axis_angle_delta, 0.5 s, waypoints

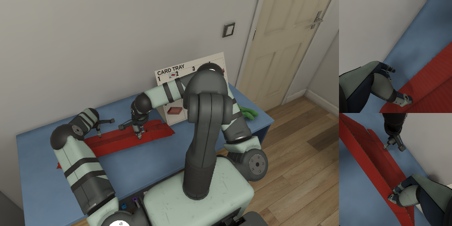R 444 13 158, -31 1 -95, 95 -4 -31, 0, tips 12 33 104, 15 43 105, 4 42 105, -10 40 102. L 667 151 48, -2 0 -100, -100 6 2, 49, tips 13 1 105, 13 -84 105, 5 -37 62, -8 -33 55. Base. Camera -152 192 911, 62 -34 -71, -48 -88 0

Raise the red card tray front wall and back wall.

right position: -4.0 0.2 -5.3; rotation: -0.06 -1.00 0.00 13.7; thumb: 0.3 1.9 -0.8; index: 0.1 -1.2 -0.5; middle: 0.0 -0.4 -0.2; ring: 0.0 -0.2 -0.1
left position: -0.7 0.2 0.1; rotation: 0.07 1.00 -0.01 7.7; gripper: 4.1; thumb: 0.0 -0.4 -0.7; index: 0.0 0.8 -0.5; middle: 0.0 0.0 0.1; ring: 0.0 0.0 0.0
base: 0.0 0.0 0.0
